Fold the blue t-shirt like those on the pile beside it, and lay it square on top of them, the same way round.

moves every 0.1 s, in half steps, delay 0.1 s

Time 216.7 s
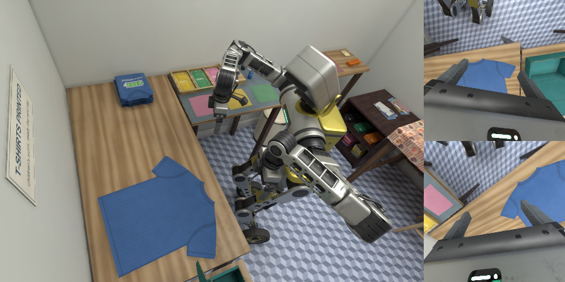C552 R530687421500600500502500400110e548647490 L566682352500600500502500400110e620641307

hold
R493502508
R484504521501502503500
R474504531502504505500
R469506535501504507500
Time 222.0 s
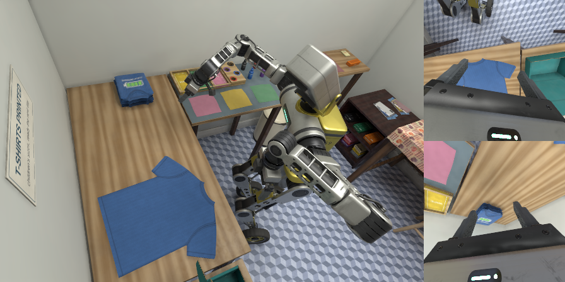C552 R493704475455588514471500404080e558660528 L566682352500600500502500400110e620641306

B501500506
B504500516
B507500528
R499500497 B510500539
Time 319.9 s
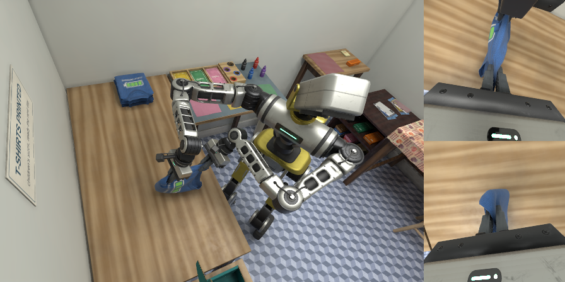C552 R488719369469594489452495588009e492671446 L517719384441577473453495588007e591687341

R496462507493500496500 L495462509493500496500e485448515
R496464507491500495500 L496462507491500495500e487456516
R495464504491502495500 L497464505493500496500e490468513
R498476503 L498478503
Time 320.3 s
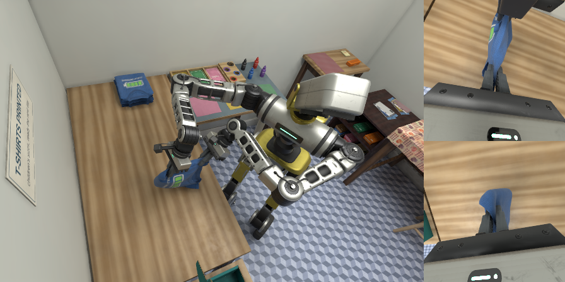C552 R487711370472595484452501588009e492668450 L516711386444577469453501588007e588678344

L500492500498500499500
hold
L500500500
hold
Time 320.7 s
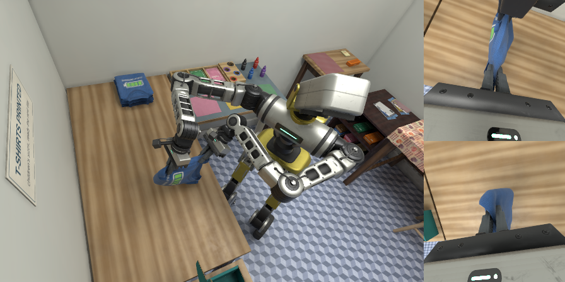C552 R487708371473595482453504588009e492667451 L516708386445577468453503588007e587675345

hold
hold
hold
hold
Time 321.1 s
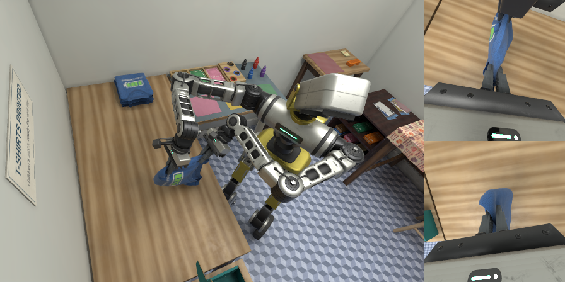C552 R487708371473595482453503588009e492667451 L516708386445577468453503588007e587675345

hold
hold
hold
hold
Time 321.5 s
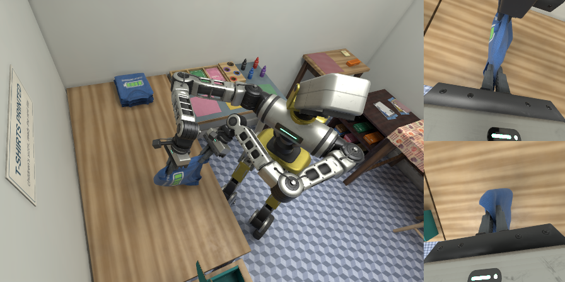C552 R487708371473595482453503588009e492667451 L516708386445577468453503588007e587675345

hold
hold
hold
R492500514507500504500 L494500515507500504500
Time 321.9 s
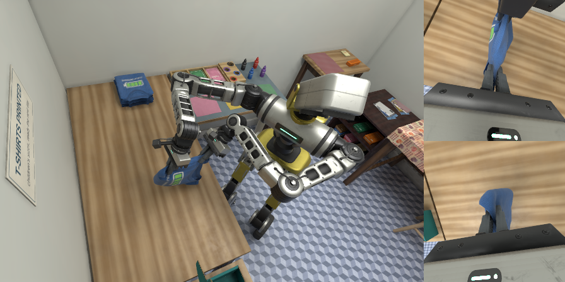C552 R487708371473595482453503588009e492667451 L516708386445577468453503588007e587675345

R486502529514500508500 L487502527514500508500
R484504532517500510500 L484502532517500510500
R484504528517500510500 L485504531517500510500
R487504523517500510500 L486504524517500510500
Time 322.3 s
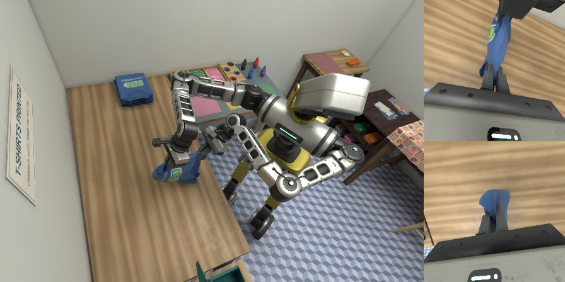C552 R484708376468594492453492588009e492667452 L513708391440576475453492588007e586678346

R488504521517500510500 L489504519517500510500
R490504515516500509500 L492506514516500509500
R493506508514500508500 L495508509514500508500
R499510502510500506500 L498510503510500506500
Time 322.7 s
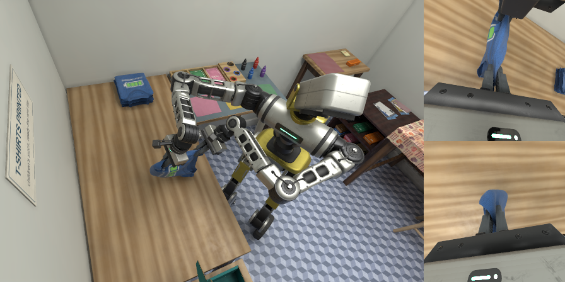C552 R482709380462592503454478586009e492666450 L511709395435575484454478586007e587681346

R501514498509500505500 L503512499509500505500
R503516495507500504500 L505516496507500504500
R506520490505500503500 L507520492
R507522488503500502500 L507524488503500502500
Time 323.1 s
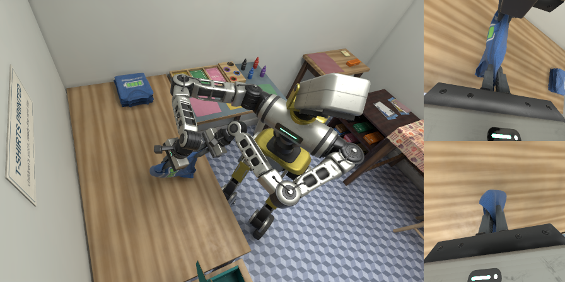C552 R482712379459591508454472584009e492667446 L511712395433573489455471584007e589685344

R508524486 L507524488
R508524486502500501500 L508524486502500501500
R508524486503500502500 L507526488503500499500
R509526484 L507526483504500500500
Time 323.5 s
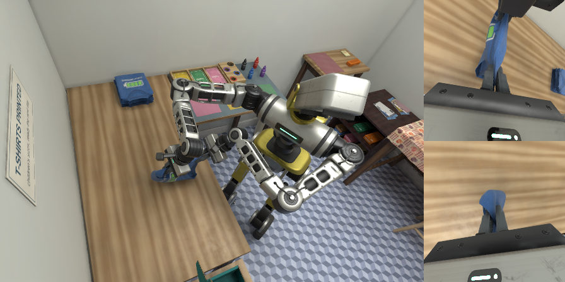C552 R484718377458590510455470584009e492669442 L513718392432573490455470584007e592689340

R508526482503500502500 L508526482503500502500
R512528479503500502500 L512526479503500502500
R513528477503500502500 L514526478503502502500
R514528476504500505500 L516528475505500503500
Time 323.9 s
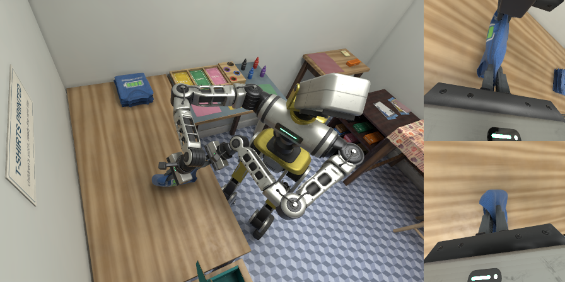C552 R486724372457589512455467583009e493671437 L515723388432572492455467583007e596693336

R515530474505500503500 L515530474505500503500
R515528474505500503500 L515530474505500503500
R515526474505500503500 L515528474505500503500
R515528474507500504500 L513526473507500504500
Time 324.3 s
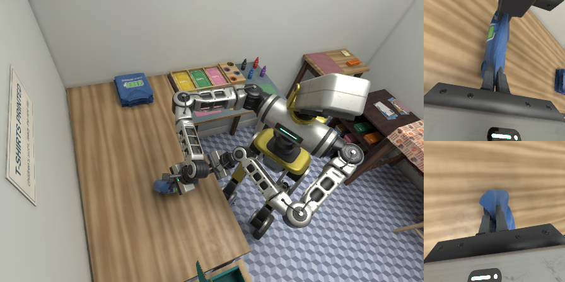C552 R489730367455588515456463582008e495674429 L518730382430571495456463582007e602697331

R515528474507500504500 L512526475507500504500
R514526476505500503500 L514526476505500503500
R513526477505500503500 L514524476505500503500
R512524479504500505500 L513524477505500503500
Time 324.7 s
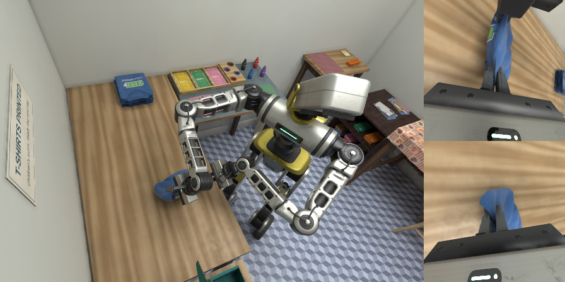C552 R492736361453586520457458580008e498677420 L521735377428569498457458580007e610702327

R512524479504500505500 L513524477505500503500
R512524479505500503500 L513524477505500503500
R512524479505500503500 L513524477506500501500
R510524478505498503500 L511524476505500503500
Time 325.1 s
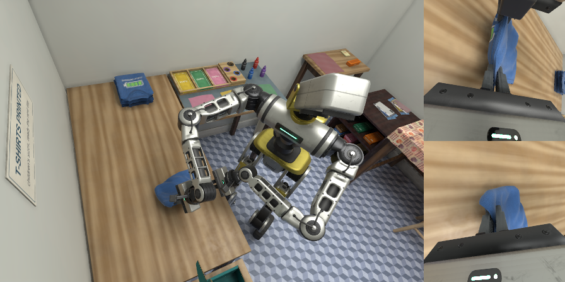C552 R495741357451584523458454578008e502680413 L524741372427568501458454578007e617705324

R510524478505498503500 L510524478505500503500e528508486
R511524476505500503500 L512524479505500503500
R511522476505500503500 L512520479505500503500
R511520476505500503500 L512522479505500503500
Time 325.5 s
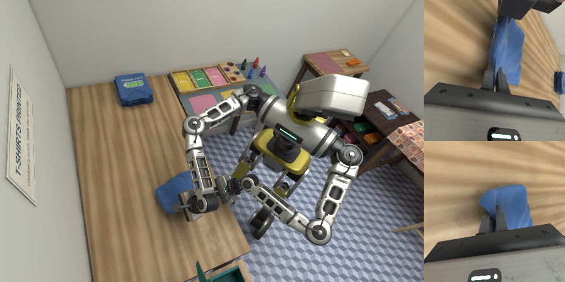C552 R497746352449582526459450576008e507683406 L526746367425566503459450576007e623707321

R510522478505500503500 L512522479505500503500
R510522478505500503500 L512524479505500503500
R512520479505500503500 L511520481505500503500
R507512488 L507514488
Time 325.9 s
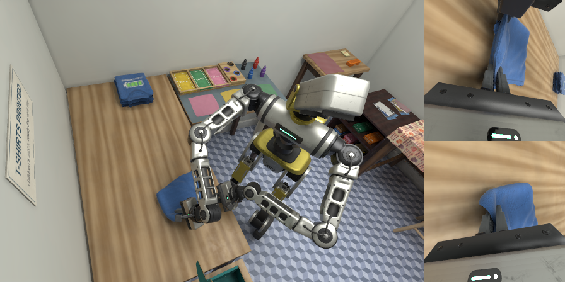C552 R499751347448580529460446574008e513686399 L528751363424565506460447575007e630710320

R502504497
hold
hold
hold
hold
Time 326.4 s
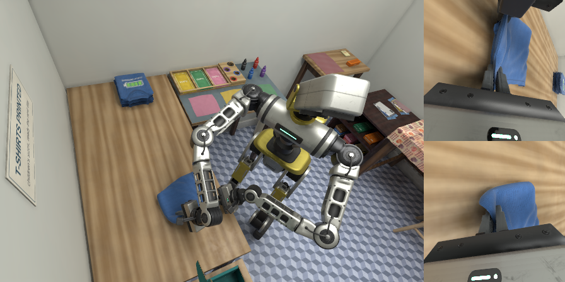C552 R500752346447580530460446574008e516687397 L529752362424564506460446574007e632711319

R498500499
L497498501
R498500499
hold
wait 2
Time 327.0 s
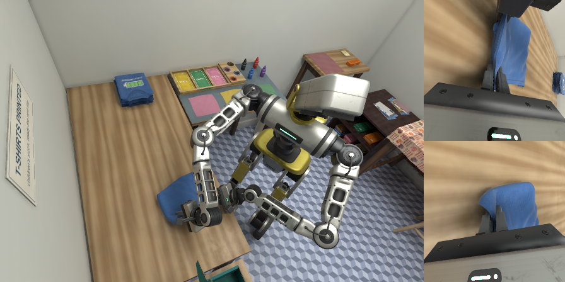C552 R500752346447580530460446574008e516687397 L529752362424564506460446574007e631711319

R498500503500500500514 L499500502500500500507
R497500505500500500516 L497500505500500500517
R497500505
R498500503500500500506 L498500503500500500506
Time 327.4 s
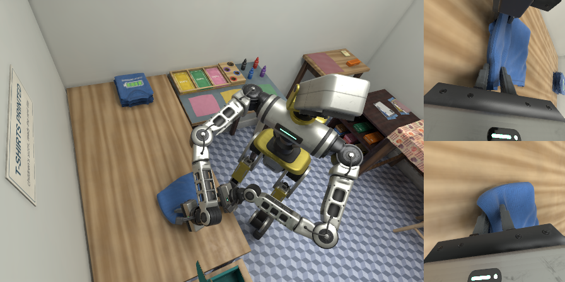C552 R499752346447580530460446574024e515687398 L528752362424564506460446574024e631711320

hold
R502498501
R505498496502500501500 L503500495502500501500
R507498488502500501503 L508500486502500501504
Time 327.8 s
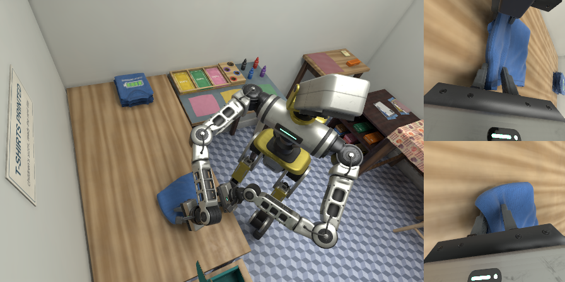C552 R499752347447580530460446574031e515687398 L528752363424564506460446574030e630711320

R513498477 L511500476e518486485
R517496470 L515498469
R518498467 L516496468
R519498465498500499500 L516496468
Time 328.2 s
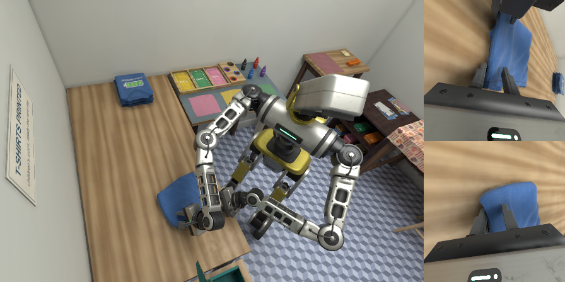C552 R502751342447579530460445574034e520688394 L531751357423564507461445574034e634709317

R518496464497500498500 L516494468497500498500
R517494466494500499500 L517492469493500496500
R517490469490500497500 L517488469491500495500
R517484470490500494500 L517486466491500495500e511468483
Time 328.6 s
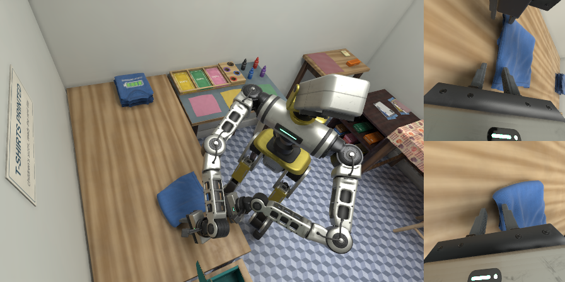C552 R506750334448581528460448575034e527688389 L535750350425565505460448576034e639705314

R512482475490500494500 L515482474490500494500
R509482480488498493500 L512482482488500493500
R505482491488498493500 L506480490488500493500
R501478498486500492500 L503478495488500493500
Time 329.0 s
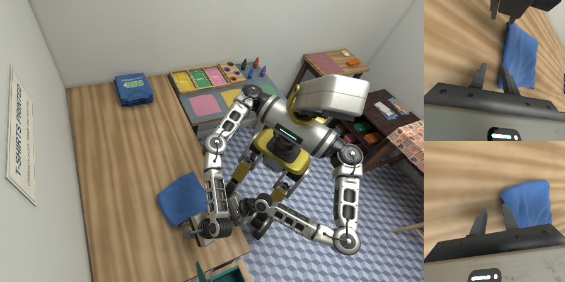C552 R509746329452585521457457579034e528686388 L538746345428569499458457579034e640699312

R500474500486500492500 L501476498486500492500
R500472500486500492500 L500472500484500491500
R499470502486500492500 L499468502486500492500
R498466503486500492500 L497464501486500492500
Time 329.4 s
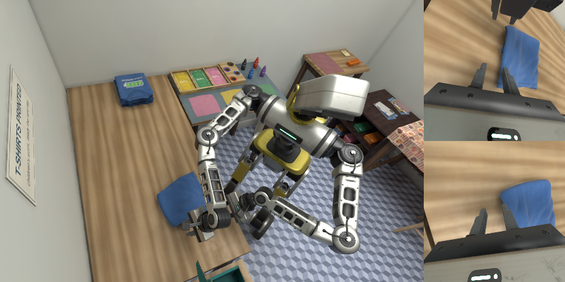C552 R509741329457590511455468583034e520682393 L538740345432573492455468583034e637695311

R497462505486502492500 L497462505486500492500
R495464509486502492500 L495462509486500492500e467464502
R496476507491500495500 L496476507491500495500
hold
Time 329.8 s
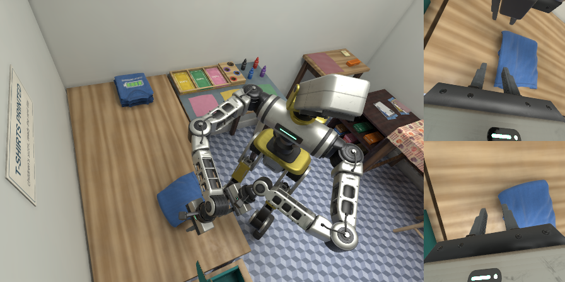C552 R508733331462592502454479586034e513678399 L537732346436575484454479586034e631688311

hold
L501500498
R498500503 L503500499
R495500518498500499500 L510498494499500497500
